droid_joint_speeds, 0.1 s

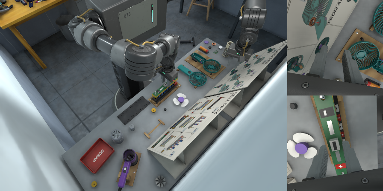R joints 102 -4 -109 119 -67 1 115, 357 -5 106, 0 0 -100, -99 -12 0, 28. L joints 113 42 -127 105 -65 11 83, 514 339 142, 0 0 -100, -92 -39 0, 28. Torso joints 730. Base. Camera 783 -410 924, -45 27 -85, 59 80 -6

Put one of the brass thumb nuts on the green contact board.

[0.18, 0.08, 0.09, 0.09, 0.00, 0.16, -0.06, 0.67, 0.03, 0.00, 0.01, 0.01, -0.02, 0.02, 0.00, 0.75, -0.013, 0.000, 0.000, 0.00]
